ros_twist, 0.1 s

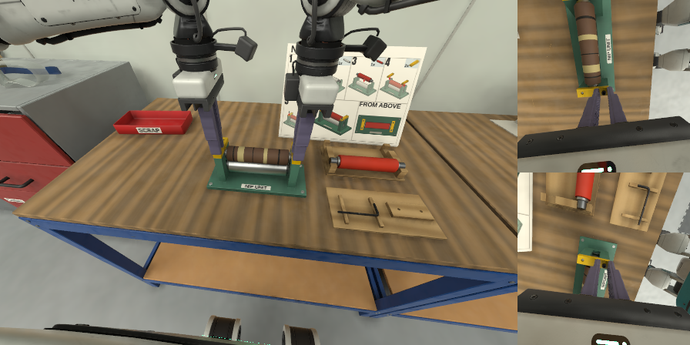R 468 -52 125, 0 0 -100, -100 -5 0, 17. L 470 139 126, 0 0 -100, -100 -5 0, 17. Base. Head 6 46. Camera 150 8 375, 69 7 -72, 10 -100 0

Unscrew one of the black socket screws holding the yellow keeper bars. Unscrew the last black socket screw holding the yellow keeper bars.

right_twist: {linear: {x: -0.008, y: 0.008, z: -0.001}, angular: {x: 0.00, y: -0.02, z: -0.59}}
right_gripper: {position: 0.000}
left_twist: {linear: {x: 0.008, y: -0.003, z: -0.004}, angular: {x: -0.01, y: -0.02, z: -0.53}}
left_gripper: {position: 0.000}
cmd_vel: {linear: {x: 0.000, y: 0.000}, angular: {z: 0.00}}
head: {pan: 0.00, tilt: 0.00}
